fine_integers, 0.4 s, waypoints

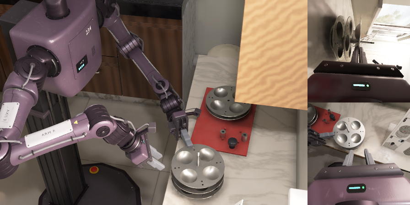R 502 -213 215, 49 33 -81, 56 -83 0, 34. L 531 -23 103, 66 -75 -6, 4 -5 100, 2. Base. Camera 931 -1078 1387, -33 65 -69, 91 41 -4
50187,-21346,21531,-26990,-8260,-8851,3443,53070,-2299,10257,15524,5836,5560,242,0,0,0

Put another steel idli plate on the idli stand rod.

50189,-21421,21542,-27006,-8240,-8864,3438,53075,-2274,9670,15526,5821,5564,1953,-6,26,-1
